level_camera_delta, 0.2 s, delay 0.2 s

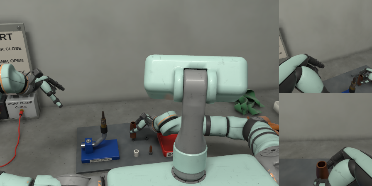R -17 734 924, -74 67 8, 13 2 99, 11, tips 13 22 104, 13 52 105, 6 38 53. L -242 504 793, 66 74 10, 15 -1 -99, 61, tips 13 11 103, 13 -89 104, 5 -37 62. Base. Camera 805, 1 52 85, 100 -1 0

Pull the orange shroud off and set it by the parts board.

R501518502502500500489t501512497i501489496m500500500 L500500500500500500499t500500500i501500500m500500500 B500500500
